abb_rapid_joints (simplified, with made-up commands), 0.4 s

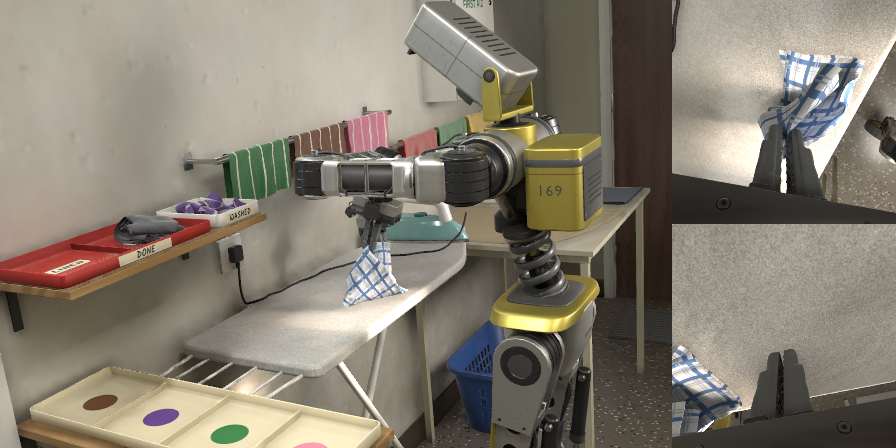R joints 76 35 -87 80 88 -91 -136, 473 -191 940, -20 0 -98, 0 -100 0, 2. L joints 92 12 -95 106 73 -89 12, 408 -14 1026, 30 4 -95, -95 -12 -30, 7. Torso joints 490. Base. Camera -519 1483 1513, 55 -80 -24, -84 -54 -10
T_ROB_R: MoveAbsJ [76.0,35.3,-86.8,79.6,87.8,-91.1,-136.0], v10, fine, tool0;
T_ROB_R: g_MoveTo 2.5;
T_ROB_L: MoveAbsJ [91.8,12.1,-95.2,105.8,73.3,-88.5,11.7], v10, fine, tool0;
T_ROB_L: g_MoveTo 6.5;
Set_torso [490.0];
Set_base [0.0,0.0,0.0];

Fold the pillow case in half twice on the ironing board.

T_ROB_R: g_MoveTo 6.2;
T_ROB_L: MoveAbsJ [91.6,6.9,-97.3,101.0,68.4,-90.4,20.0], v80, fine, tool0;
T_ROB_L: g_MoveTo 7.3;
Set_base [0.1,0.0,0.0];
